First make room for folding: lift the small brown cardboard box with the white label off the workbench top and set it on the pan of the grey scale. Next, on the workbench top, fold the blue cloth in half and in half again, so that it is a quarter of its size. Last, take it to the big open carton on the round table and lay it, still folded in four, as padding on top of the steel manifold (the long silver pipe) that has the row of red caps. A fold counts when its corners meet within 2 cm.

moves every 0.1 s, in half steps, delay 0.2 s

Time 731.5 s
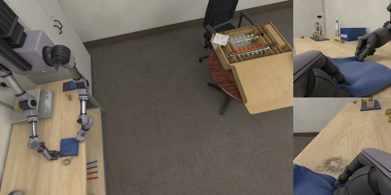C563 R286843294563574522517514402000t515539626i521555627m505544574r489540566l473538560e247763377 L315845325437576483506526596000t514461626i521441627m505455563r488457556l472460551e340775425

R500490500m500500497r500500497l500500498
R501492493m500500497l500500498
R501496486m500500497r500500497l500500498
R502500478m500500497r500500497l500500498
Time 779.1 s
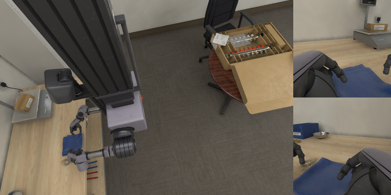C563 R319832337506578438405486473021t515521625i523572626m505543574r489540566l473538559e419789382 L323830299482578560598514511021t515479624i523428625m505457574r489460566l473463559e433787295

hold
hold
R499500498
hold
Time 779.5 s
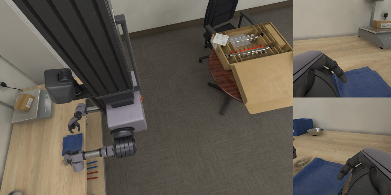C563 R317830340507580440403491476021t515521625i523572626m505543574r489540566l473538559e417788383 L321827297484579559599510514021t515479624i523428625m505457574r489460566l473463559e430786295

L501502502
R499500498 L501502502
L501502502
hold
hold
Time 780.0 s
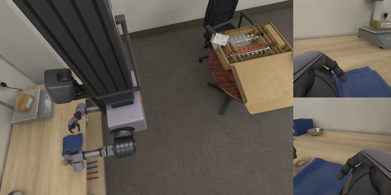C563 R317830340507579440403490476021t515521625i523572626m505543574r489540566l473538559e417788383 L321827297484579559599510514021t515479624i523428625m505457574r489460566l473463559e430786295

B504500500
B516500500
B531500500
R492496498500500500500 B539499500
B534499500
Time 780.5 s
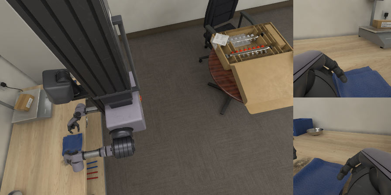C563 R314830339507580440403491476021t515521625i523572626m505543574r489540566l473538559e415788382 L318828297484579559599509514021t515479624i523428625m505457574r489460566l473463559e428786295

B518500500
hold
hold
hold
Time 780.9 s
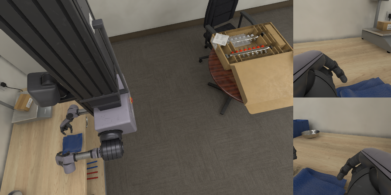C563 R301829337507580440403491476021t515521625i523572626m505543574r489540566l473538559e402788380 L305827294484579559599510514021t515479624i523428625m505457574r489460566l473463559e415786293

hold
R500500500
hold
hold
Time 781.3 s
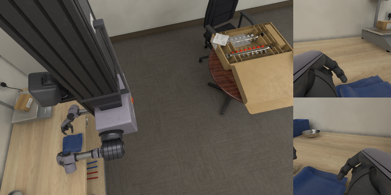C563 R302830337507580440403491476021t515521625i523572626m505543574r489540566l473538559e403788380 L307827294484579559599510514021t515479624i523428625m505457574r489460566l473463559e416786293

hold
R487504493501502493500t500505500i500497500 L480504509501500506500t500498500i500502500
R475510484503502485500t500507500i500495500 L461510520502500512500t500495500i500506500
R465510478504502482500t500506500 L446510526504502516500t500491500i499509500
R466510480505502484500t500501500i500499500 L446512526503502517500t500490500i499510500
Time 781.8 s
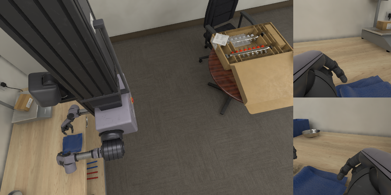C563 R302830337508579440403492476020t515522625i523571626m505543574r489540566l473538559e402788379 L306827295483579559598511514021t515479624i523429625m505457574r489460566l473463559e415786293

R471514484505504484500t500505499i500495499m500500499r500500499 L449514524503500517500t500498500i500503499m500500499r500500499
R472518483505504484500t500501500i500499500m500501500 L450518526504500516500t500502500i500500501m500499500r500500499
R473522485504502486500t500502500i500498500 L452522525503500514500t500500501i500502500m500500501r500499500
R479526487503502489500t500505499i499495499m500500499r500500499l500500499 L458530524502500512500t500497500m500500501r500500501
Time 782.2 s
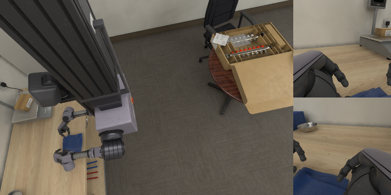C563 R296833333517579441403505478012t515528625i522567625m505543574r489540566l473538559e391785376 L295830300475575561597522513007t515470624i522439625m505457574r489460566l473463559e407783292

R485532494t500499500i500499500m500499500r500500501l500500501 L466540521t500495500
R492532498 L477544515t500497499i500503499m500500499
R496522500i500503501m500500501l500500501 L487532510t500494498i499507498m500500497r500500498l500500499
R498508501 Lt500501500i500499500m500500499r500500499l500499500
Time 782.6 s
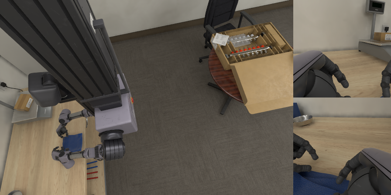C563 R291838331523579443403513480006t515532624i522562625m505544574r489540565l473538559e383781374 L286836306469572563595529513005t515469624i522440625m505456575r489460566l473463559e397779290

Rt500499500 Lt500498500i500501500
Lt501495499i500504499m500500498r500500498l500500498
Lt501490497i500509497m500500497r500500497l500500497
L500500500t499502501i500496501m500500501r500500501l500501501
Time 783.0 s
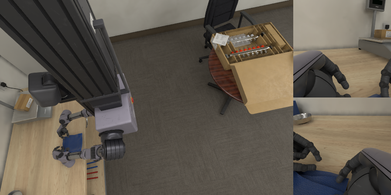C563 R291841331523579443403513480011t515528624i522565626m505543575r489540566l473538560e382780374 L284840307469572562595529513002t515467624i521442625m505456573r489460565l473462559e393776288

hold
Lt499506502m500500503
hold
hold
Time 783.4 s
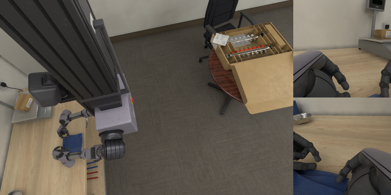C563 R291841331522579443403513480011t515528624i522565626m505543575r489540566l473538560e382781374 L284840307469572562595529513000t515464624i521443625m505456573r489460565l473463559e393776288

R503506498 L504510500
R505512497 L507520501501500502500
R505514497 L507522501
R502510499 L502514499
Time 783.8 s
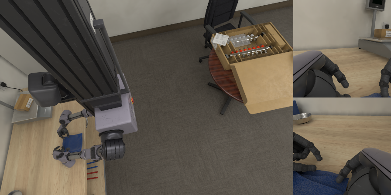C563 R291841330522579443403513480011t515528624i522565626m505543575r489540566l473538560e382781374 L285841307469572562595529513003t515467624i522440625m505456574r489460566l473463560e393776288

R498506501 L500508500
R500506500
hold
Rt499500500 L500502500
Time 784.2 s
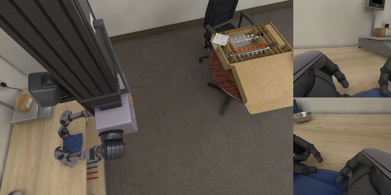C563 R291843330522579443403513480011t515528624i522565626m505543575r489540566l473538560e382780374 L285844307468571563594530514003t515466624i522440625m505456574r489460566l473463560e392776286

hold
hold
R503502501t500502500i500498500
R505502502t500505500i500495500
R508502502
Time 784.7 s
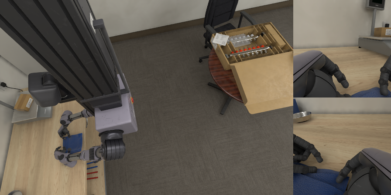C563 R291843330522579443403513480011t515528624i522565626m505543575r489540566l473538560e381780374 L285844307469571563594530514003t515466624i522440625m505456574r489460566l473463560e391775286

R508502502t499505500i499494500
R507500501t499505500i499494500
R507500501t499504500i499494500
R508500502498500501500t499505500i499493499
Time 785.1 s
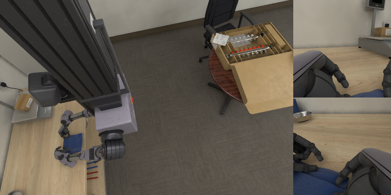C563 R292844331522579443403513480005t516532624i522561626m505543575r489540566l473538560e383781374 L285844307469571563595530514003t515466624i522440625m505456574r489460566l473463560e391775286

R508500502497500504500t499505500i499492499
Rt499505500i499492499
Rt500506499i500492498
Rt500508499i499492497 Lt499501500
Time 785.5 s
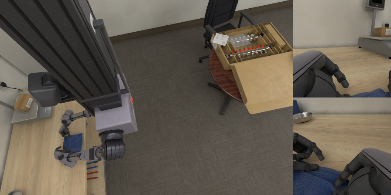C563 R294843331522579442403512480000t515537625i521555626m505543575r489540566l473538560e385782374 L285844307469571563595530514003t515466624i522440625m505456574r489460566l473463560e391775286

Rt500506499i499495499 Lt499501501
Rt501511497i499490497m500500498r500500499l500500499
R500498500t502515495i499486495m500500497r500500497l500500497
R499492498t502516494i499483493m500500497 Lt499501500
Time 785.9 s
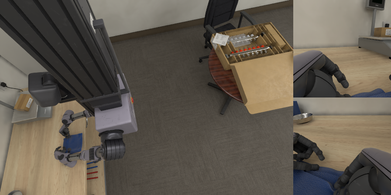C563 R294843331521578442403511480000t515538626i521552626m505543575r489540566l473538560e385782374 L285844307469571563594530514003t515467624i522440625m505456574r489460566l473463560e391775286

R495486498m500500497r500500497l500500497
R489482497m500500497r500500497l500500498
R483482494m500500497l500500498
R481484490m500500497r500500497l500500498 Lt499502500
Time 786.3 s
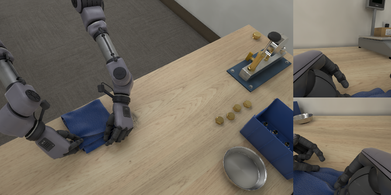C555 R459683326544578544559511420000t514539625i521551626m505544571r489541563l473538557e381623390 L484685328456571445448530580003t515466625i522440625m505456574r489460566l473463560e458616433

R519492487t503515495m500500497r500500497l500500498
R521496482m500500497l500501498
R521504482m500500497r500501497l500501498
R519510483m500500497l500501498
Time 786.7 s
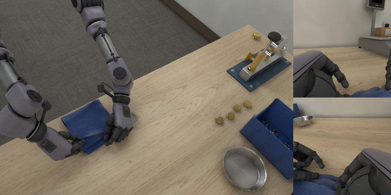C555 R462680323544578544559511420000t513539625i521551626m505544567r489541560l473538554e383621388 L484685328457571445448530580003t515466624i522440625m505456574r489460566l473463560e458616433

R515516487m500501498
R511516489m500501498r500501499l500501499
R506510494m500501499l500501499
Rr500501499
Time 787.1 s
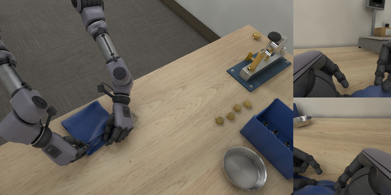C555 R466682320544578544560511421000t513540625i521551626m505544564r488542557l473539552e387618382 L484685328457571445448530580003t515467624i522440625m505456574r489460566l473463560e458616433

Rl500501499
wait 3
R500502498t503512496i499489495m500500501r500500501l500500501 Lt499507500i500496500
R500502496t502500498i500501499m500499505r500499504l500498504 Lt499511500i501493500
R502500494t502487500i502516501m500499509r500498508l501497506 Lt499516500i501490500
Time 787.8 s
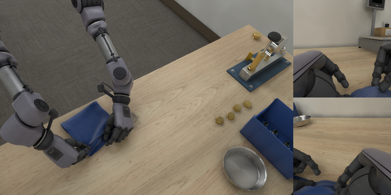C555 R466683319544579544559511420000t513540625i521551626m505545563r488543556l472540550e388617381 L484685328456571445448530580003t515467624i522440625m505456574r489460566l473463560e458616433

R504498494t502482500i502520500m500501508r500500507l500498506 Lt499517500i501491500
R504494494t501481500i502521499m500500506r500499506l500499505 L498500502t499515500
R504490496t501487499i501510499m500500504 L498496502
R504484496t500496500i500503500m500499502l500500502 L496490502t498508500
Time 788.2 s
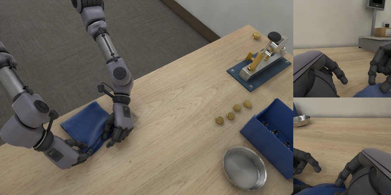C555 R467683318544578544559511420008t515530624i522563626m505544571r489541563l473538556e388616379 L484685328457571445448530580018t516477624i522431625m505456574r489460566l473463560e458616433

R504478496t500501500i500499501 L496482502t498505500
R504470494 L498472502t499501500
R504468496 L500464500t500496500
R504476498 L502474500t501493500
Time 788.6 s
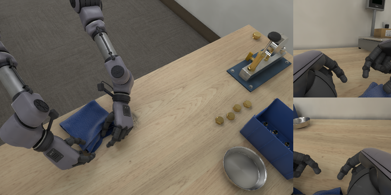C555 R468680317544578544559511420024t515519624i523573626m505544574r489540566l473538559e389616379 L484683328456571445448530580030t514487624i523428625m505456574r489460566l473463560e455618435

L500488500t501493500
hold
hold
R477490518496498496500 L508478523
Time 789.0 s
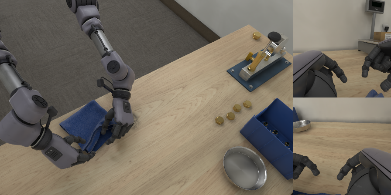C555 R468675316544579544559511420022t515521624i523572626m505544574r489540566l473538559e389616380 L484678328457571445448530580024t515481624i523428625m505456574r489460566l473463560e452619436

R455478538491496493500 L514458549502500500500
R438478553489494491500 L510456571508502501500
R442476551491494491500 L498466574512502505500
R445472544491494489500 L493468571517504507500
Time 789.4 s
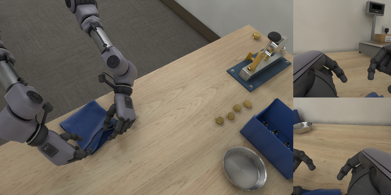C555 R464673319545579542561507421022t515521624i523572626m505544574r489540566l473538559e384620386 L486673333457572445448530580022t515479624i523428625m505456574r489460566l473463560e449622441

R444474548491494489500 L486474575519504507500
R442476549491494489500 L484478577521504506500
R445476546491494491500 L484482573521504508500
R464484531494496494500 L490488547
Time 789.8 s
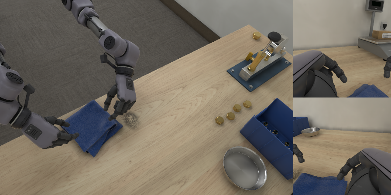C555 R453668329549579538564497423022t515521624i523572626m505544574r489540566l473538559e372628399 L484667348453575454448519584022t515479624i523428625m505456574r489460566l473463560e442627452

L495496518506502502500
hold
L500500498
R504502498t500501500i500499500 L500502498500500502500
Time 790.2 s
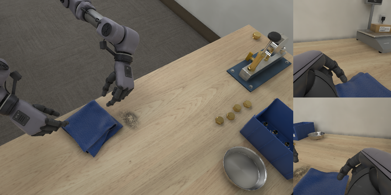C555 R445664336551578535565491425022t515521624i523572626m505544574r489540566l473538559e364630407 L482664359450578462449510586022t515479624i523428625m505456574r489460566l473463560e439629457

R521510484506498504500 L505506486502500506500
R542516469513496509500 L512512469507498510500
R553518460515496511500 L517512459507498510500
R555520460513496511500 L515514461507496510500
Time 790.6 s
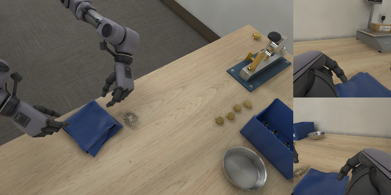C555 R447665335550578537566493425021t515521624i523571626m505544574r489540566l473538559e366630405 L482665358449577463449508586022t515479624i523428625m505456574r489460566l473463560e440628456

R551524462513496513500 L513516463507496510500
R551526462513498513500 L513516463509496509500
R549528462511498511500 L515516461509498509500
R546538466511498509500 L513520465507498510500
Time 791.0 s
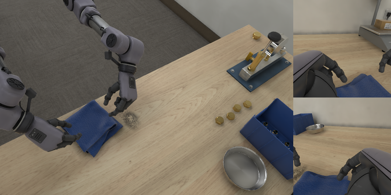C555 R457670327543577547568506427021t515522624i523571626m505544574r489540566l473538559e378624391 L485668350444575465447500585022t515479624i523428625m505456574r489460566l473463560e446626448

R534548471506498506500 L512526471505498508500
R520554478502500504500 L507530481504498504500
R507540491 L502522494502498502500
L500510498
